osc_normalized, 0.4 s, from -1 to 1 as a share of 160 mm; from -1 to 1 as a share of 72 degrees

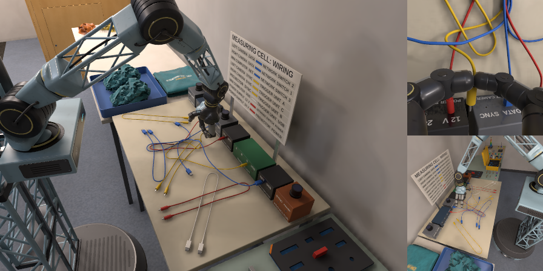R 675 206 82, -11 20 -98, -20 96 21, 0, tips 0 -13 158, 30 99 175, 0 7 160, -30 95 176. Base. Camera 413 -843 909, 19 76 -62, 97 -23 1

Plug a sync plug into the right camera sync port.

[0.097, 0.206, -0.216, 0.027, 0.023, 0.056, 1.00, 0.000, 0.000, 0.000, 0.000, -0.011, 0.003, 0.000, 0.009, 0.010, 0.000, 0.000, 0.000, 0.000, 0.000, 0.000]
